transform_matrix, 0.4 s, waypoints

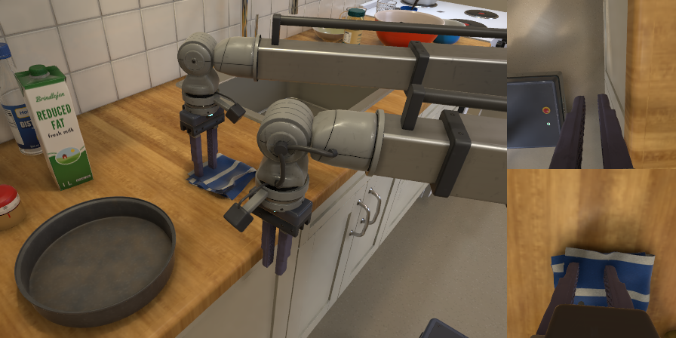R 765 307 931, 0 0 -100, 0 -100 0, 28. L 502 410 931, 0 0 -100, 100 4 0, 14. Camera 282 734 1398, 51 -62 -59, -76 -65 3
right matrix: 1.000 -0.003 -0.002 0.765 -0.003 -1.000 0.000 0.307 -0.002 0.000 -1.000 0.931; gripper: 0.028
left matrix: -0.043 0.999 0.003 0.502 0.999 0.043 -0.004 0.410 -0.004 0.003 -1.000 0.931; gripper: 0.014

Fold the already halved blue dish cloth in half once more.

right matrix: 1.000 -0.003 -0.002 0.764 -0.003 -1.000 0.000 0.307 -0.002 0.000 -1.000 0.922
left matrix: -0.042 0.999 0.003 0.501 0.999 0.042 -0.003 0.409 -0.003 0.003 -1.000 0.922
